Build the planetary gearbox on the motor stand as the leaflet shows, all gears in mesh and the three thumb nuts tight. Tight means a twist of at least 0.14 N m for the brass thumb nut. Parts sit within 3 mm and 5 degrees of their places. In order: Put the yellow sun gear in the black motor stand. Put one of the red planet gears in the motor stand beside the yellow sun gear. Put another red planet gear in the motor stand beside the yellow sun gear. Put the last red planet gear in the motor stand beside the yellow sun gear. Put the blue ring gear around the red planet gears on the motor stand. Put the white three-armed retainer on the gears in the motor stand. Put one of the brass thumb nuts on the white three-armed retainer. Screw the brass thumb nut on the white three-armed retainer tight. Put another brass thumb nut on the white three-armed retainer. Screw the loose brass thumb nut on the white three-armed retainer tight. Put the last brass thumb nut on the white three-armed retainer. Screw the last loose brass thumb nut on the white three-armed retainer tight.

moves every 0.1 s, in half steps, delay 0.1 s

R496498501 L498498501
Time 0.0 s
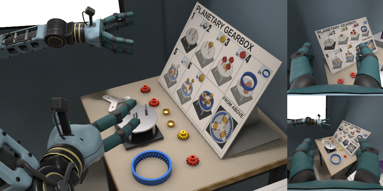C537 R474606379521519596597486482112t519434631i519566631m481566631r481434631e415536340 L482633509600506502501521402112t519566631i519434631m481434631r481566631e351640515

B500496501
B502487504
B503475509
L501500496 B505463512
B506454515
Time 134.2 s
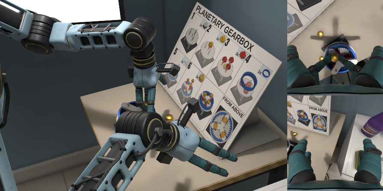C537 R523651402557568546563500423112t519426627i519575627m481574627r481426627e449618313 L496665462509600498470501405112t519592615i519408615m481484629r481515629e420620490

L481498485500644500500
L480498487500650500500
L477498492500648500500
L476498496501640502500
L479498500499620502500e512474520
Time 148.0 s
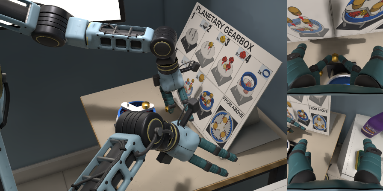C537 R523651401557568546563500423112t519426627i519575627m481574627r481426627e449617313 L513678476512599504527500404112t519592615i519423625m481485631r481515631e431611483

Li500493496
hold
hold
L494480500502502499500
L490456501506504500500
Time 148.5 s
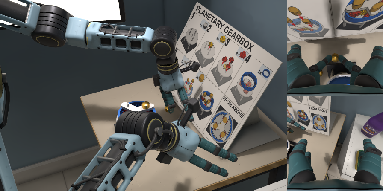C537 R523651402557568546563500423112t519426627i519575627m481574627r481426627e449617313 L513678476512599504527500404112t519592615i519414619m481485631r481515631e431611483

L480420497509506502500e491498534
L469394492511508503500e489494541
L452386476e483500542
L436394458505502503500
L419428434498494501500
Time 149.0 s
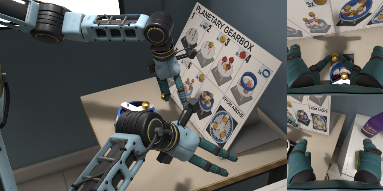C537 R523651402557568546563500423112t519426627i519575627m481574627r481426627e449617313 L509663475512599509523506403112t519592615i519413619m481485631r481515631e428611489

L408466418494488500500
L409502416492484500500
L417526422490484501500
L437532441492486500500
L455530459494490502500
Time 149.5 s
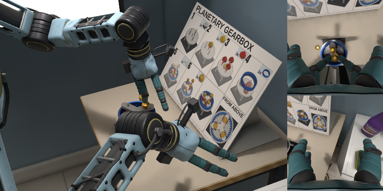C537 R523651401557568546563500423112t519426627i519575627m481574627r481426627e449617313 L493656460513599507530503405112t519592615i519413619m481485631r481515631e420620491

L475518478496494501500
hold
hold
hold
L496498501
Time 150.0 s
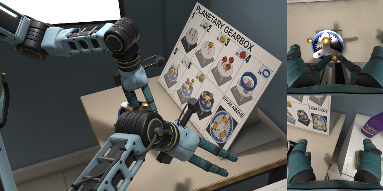C537 R523651402557568546563500423112t519426627i519575627m481574627r481426627e449618313 L488660455512599505534500406112t519592615i519413619m481485631r481515631e416623489

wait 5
L498500501
hold
hold
L498508501502500499500
L498512501
L498514501e503498503
L498510501
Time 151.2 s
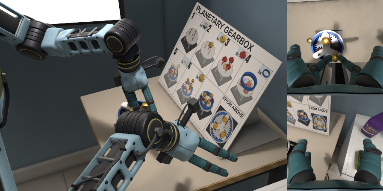C537 R523651401557568546563500423112t519426627i519575627m481574627r481426627e449618313 L488661455512599505534501406112t519592615i519413619m481485631r481515631e416624489

L498506501
L496506501500500500500
L496506501
L496506501
L498506501
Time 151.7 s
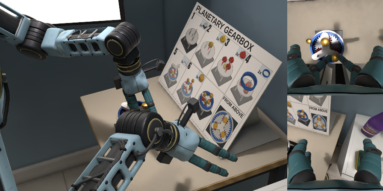C537 R523651402557568546563500423112t519426627i519575627m481574627r481426627e449618313 L488663455512599506534501406112t519592615i519413619m481485631r481515631e416624489

L498506501
hold
L498504501
L498502501
hold
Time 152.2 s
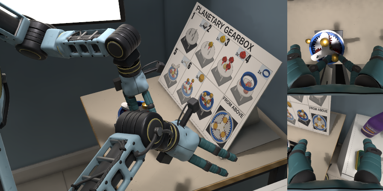C537 R523651401557568546563500423112t519426627i519575627m481574627r481426627e449618313 L487664455512599506534501406112t519592615i519413619m481485631r481515631e416624489

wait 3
L499500496500530500500
L500500492498564499500
L498502486498604499500
L495502481498630499500
L492502479500644500500e512468536
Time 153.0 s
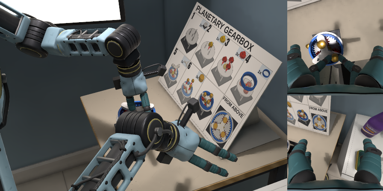C537 R523651401557568546563500423112t519426627i519575627m481574627r481426627e449618313 L488664454513599502508501400112t519592615i519413619m481484631r481515631e416623491

L488502479500652500500
L482500482500654500500
L480500487498654501500
L476500490498654501500
L476500495499654502500
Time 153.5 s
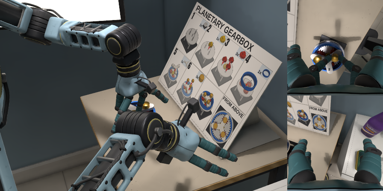C537 R523651402557568546563500423112t519426627i519575627m481574627r481426627e449617313 L486664450509599491419502441112t519592615i519413619m481484631r481515631e419617497

L475500499499654502500
L476500505499654502500
L477500509498654501500
L479500512500654500500e522464510
L482500518500654500500e523462508
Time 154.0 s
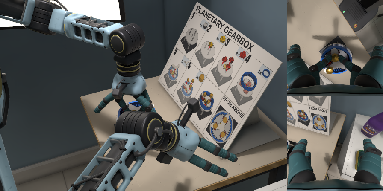C537 R523651402557568546563500423112t519426627i519575627m481574627r481426627e449617313 L481664449495599488409501543112t519592615i519413619m481485631r481515631e422611500

L485500521501652502500e523464506
L490500522501654502500e522466504
L494500523501654502500e520468503
L498500523500654500500e518468503
L505500524500654500500
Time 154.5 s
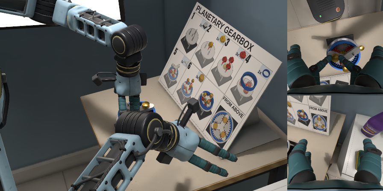C537 R523651401557568546563500423112t519426627i519575627m481574627r481426627e449618313 L479664453487599499493501600112t519592615i519413619m481485631r481516631e426604502

L508500521502654499500
L512500520502654499500
L516500514502654499500
L520498511502654499500
L521500507502654499500
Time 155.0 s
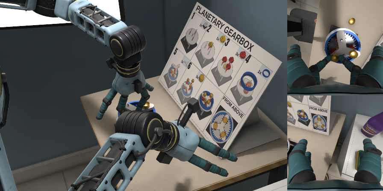C537 R523651402557568546563500423112t519426627i519575627m481574627r481426627e449617313 L481665457493599510584500555112t519592615i519413619m481485631r481515631e428598503

L521500502502650499500
L518500497500636500500e507470509
L515500496500616500500e506476507
L509500495500578500500
hold
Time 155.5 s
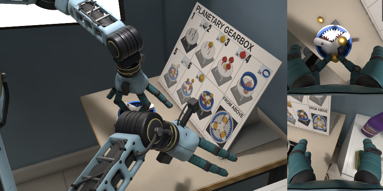C537 R523651402557568546563500423112t519426627i519575627m481574627r481426627e449618313 L485665457505599512592500460112t519592615i519413619m481485631r481515631e430592504

hold
hold
hold
hold
Li500495496m500492500r500508500
Lm500493499r500507499
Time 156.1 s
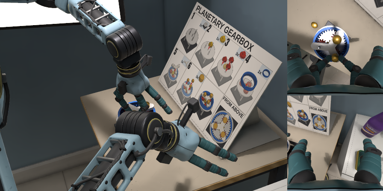C537 R523651402557568546563500423112t519426627i519575627m481574627r481426627e449618313 L486665457507599511583501444112t519592615i519413619m481484631r481515631e430592505

Lm500494498r500506498
Lm500492499r500508499
Lm500494501r500506501
Lm500496502r500504502
Lm500499501
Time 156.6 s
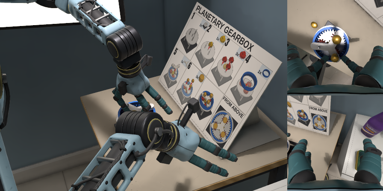C537 R523651401557568546563500423112t519426627i519575627m481574627r481426627e449618313 L486665457507599511583501444112t519592615i519408616m481474630r481525630e430592505

Lr500500501
Lm500501500
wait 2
L493498504500470500500
L487498506498436501500
L483498505496398501500
L478498504496372499500
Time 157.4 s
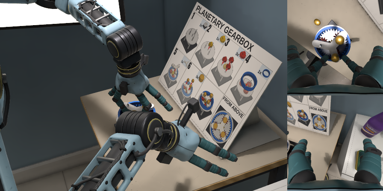C537 R523651401557568546563500423112t519426627i519575627m481574627r481426627e449618313 L485665457504599512592500461112t519592615i519408615m481475631r481526631e430592505

L475500501496356499500
L474500497496350499500
L476500490496348499500
L478500488498348499500e490526495
L481500485498346501500e490526495
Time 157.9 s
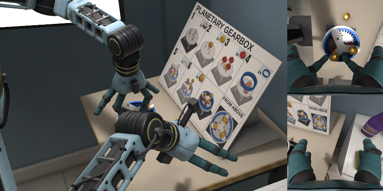C537 R523651402557568546563500423112t519426627i519575627m481574627r481426627e449618313 L481664457495600508583500556112t519592615i519408615m481475631r481526631e428598505

L484500482500346500500e490526493
L490500480500346500500e489530491
L496500478500346500500e488530489
L500500479500346500500
L505500480500346500500
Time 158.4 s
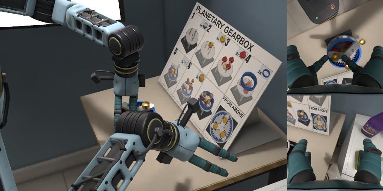C537 R523651401557568546563500423112t519426627i519575627m481574627r481426627e449618313 L479665453491600499492500600112t519592615i519408615m481475631r481526631e425603503

L507500481499348498500
L512500484499348498500
L515500487498348499500
L516500491498346499500
L518500497499346498500e487528485
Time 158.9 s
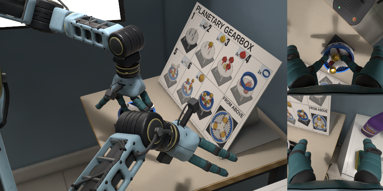C537 R523651401557568546563500423112t519426627i519575627m481574627r481426627e449617313 L482665450497600492409500542112t519592615i519408615m481475631r481526631e423610500

L519498501500346500500e489524484
L520498505500346500500
L517498510499346498500
L515500515499346498500
L511500518499348498500
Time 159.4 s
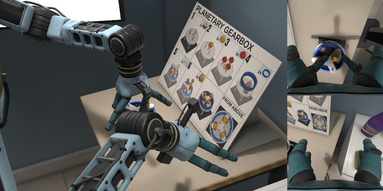C537 R523651401557568546563500423112t519426627i519575627m481574627r481426627e449618313 L486665450505600493420500441112t519592615i519408615m481475631r481526631e420616496

L508500521501348498500
L506500521502346499500
L500498523502346499500e489526468
L496498522502348499500e488524466
L491500519501364498500e489522468
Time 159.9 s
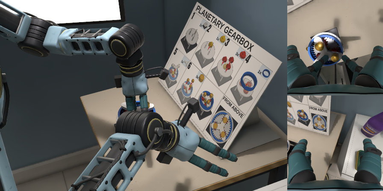C537 R523651401557568546563500423112t519426627i519575627m481574627r481426627e449618313 L488665454509600501513500401112t519592615i519408615m481475631r481526631e417622490

L490502515501384498500e489520470
L490502509502424499500
L493500506500458500500
hold
hold
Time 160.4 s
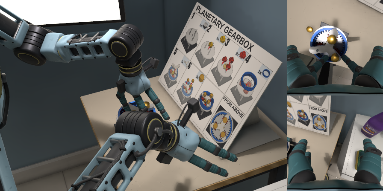C537 R523651401557568546563500423112t519426627i519575627m481574627r481426627e449618313 L486665456506600506569500428112t519592615i519408615m481475631r481526631e415626485

hold
hold
Lm500506502r500493501
Lm500514496r500485496
Lm500515496
Lm500514495r500486495
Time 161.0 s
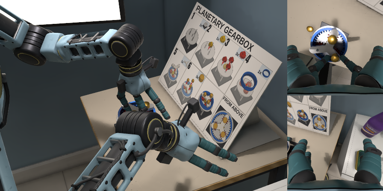C537 R523651401557568546563500423112t519426627i519575627m481574627r481426627e449618313 L487665456506600506570500428112t519592615i519408615m481482630r481518630e415626485

Lm500514495r500486495
Lr500486495
hold
hold
hold
L499498496500530500500
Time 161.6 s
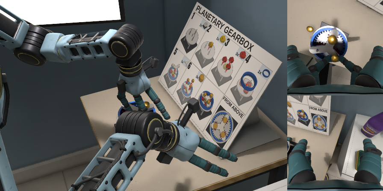C537 R523651401557568546563500423112t519426627i519575627m481574627r481426627e449618313 L487665456506600506570500428112t519592615i519408615m481483630r481516630e415626485

L502498493500564500500
L504498486500602500500
L503498482500628500500
L499498482500642500500e515470537
L496498480500650500500e515468539
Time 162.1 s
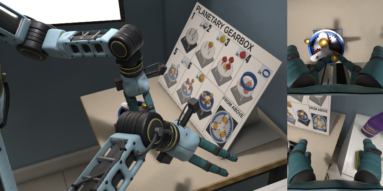C537 R523651402557568546563500423112t519426627i519575627m481574627r481426627e449618313 L488665454509600503522501402112t519592615i519408615m481483630r481515630e416624488

L493498481500650500500e515468537
L489500482500652500500e516470533
L484498486498652501500e515470529
L482498488498652501500e514468527
L479498491499652502500
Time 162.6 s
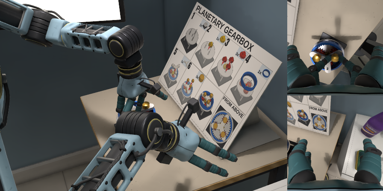C537 R523651401557568546563500423112t519426627i519575627m481574627r481426627e449618313 L486665450507600494426501432112t519592615i519408615m481484630r481516630e419618495

L478498496501650502500
L477498500501652502500
L476498505500652500500
L478498510500652500500
L481498514501652502500
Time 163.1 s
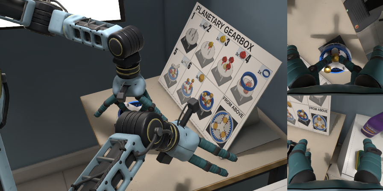C537 R523651401557568546563500423112t519426627i519575627m481574627r481426627e449618313 L482665449498600492405501530112t519592615i519408615m481484630r481516630e422612499

L484498517501652502500
L487498520501652502500
L491498521501652502500e516464512
L495498524500650500500e516464512
L500498523500652500500e515464510
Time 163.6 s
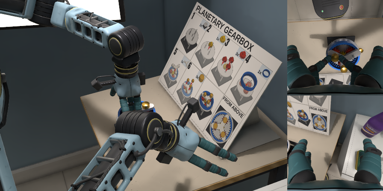C537 R523651402557568546563500423112t519426627i519575627m481574627r481426627e449618313 L479665453492600498479500598112t519592615i519408615m481484630r481516630e424606502

L504498522500652500500e515466508
L508498521502652499500
L511498518502652499500
L516498514502652499500
L517498510502652499500
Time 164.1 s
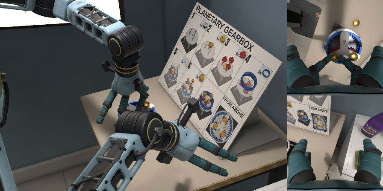C537 R523651402557568546563500423112t519426627i519575627m481574627r481426627e449617313 L481665457494600506574500567112t519592615i519408615m481484630r481516630e427599504

L518498505500652500500
L520498503500648500500
L518498499500634500500
L513498496502614499500
L507498496502578499500
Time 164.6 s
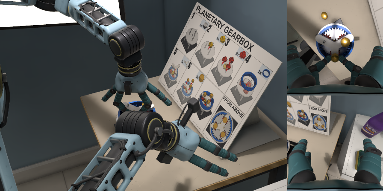C537 R523651402557568546563500423112t519426627i519575627m481574627r481426627e449617313 L485665457502600509596501474112t519592615i519408615m481484630r481516630e429595505

hold
L500498500
hold
hold
hold
Lm500492500r500508500
